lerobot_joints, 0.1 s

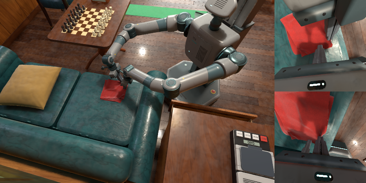R joints 72 41 -76 77 -83 87 78, 653 -252 478, -18 31 -93, -71 -70 -10, 2. L joints 87 -6 -103 67 85 -65 21, 663 -190 477, 17 -17 -97, -81 -58 -5, 0. Torso joints 319. Camera 885 471 1604, -22 -44 -87, -85 52 -5
{"right_j1.pos": 72.1, "right_j2.pos": 41.0, "right_j3.pos": -75.7, "right_j4.pos": 77.3, "right_j5.pos": -83.0, "right_j6.pos": 87.3, "right_j7.pos": 78.4, "right_grip.pos": 2, "left_j1.pos": 87.2, "left_j2.pos": -6.4, "left_j3.pos": -103.3, "left_j4.pos": 67.1, "left_j5.pos": 84.7, "left_j6.pos": -64.9, "left_j7.pos": 21.3, "left_grip.pos": 0, "t1.pos": 319.0}

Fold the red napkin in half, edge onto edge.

{"right_j1.pos": 73.1, "right_j2.pos": 42.6, "right_j3.pos": -78.8, "right_j4.pos": 84.8, "right_j5.pos": -89.4, "right_j6.pos": 83.6, "right_j7.pos": 84.7, "right_grip.pos": 10, "left_j1.pos": 87.2, "left_j2.pos": -6.4, "left_j3.pos": -103.3, "left_j4.pos": 67.1, "left_j5.pos": 84.7, "left_j6.pos": -64.9, "left_j7.pos": 21.3, "left_grip.pos": 0, "t1.pos": 319.0}
